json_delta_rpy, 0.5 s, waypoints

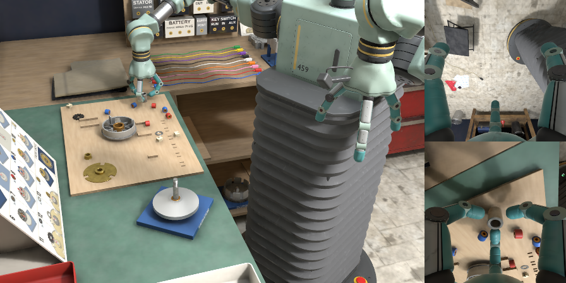R 208 -612 804, 0 0 -100, -14 99 0, 37, tips 0 -26 132, 23 13 132, -23 13 133. L 401 271 1133, 0 0 -100, 0 -100 0, 142, tips 0 82 147, 71 -41 147, -71 -41 147. Base. Camera 1159 589 1601, -62 -57 -54, -68 73 2

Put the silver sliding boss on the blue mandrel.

{"right": {"position": {"x": 0.0, "y": -0.2, "z": -0.2}, "rotation": {"roll": 0.2, "pitch": 0.0, "yaw": -0.4}, "grip": 0.19, "thumb": {"thumb_x": 0.0, "thumb_y": 5.5, "thumb_z": 0.0}, "index": {"index_x": -5.1, "index_y": -2.7, "index_z": 0.0}, "middle": {"middle_x": 5.4, "middle_y": -2.7, "middle_z": 0.0}}, "left": {"position": {"x": -0.1, "y": 0.0, "z": 0.1}, "rotation": {"roll": -0.1, "pitch": 0.0, "yaw": 0.0}}, "base": {"forward": 0.2, "left": -0.1, "turn_left": 0.0}}
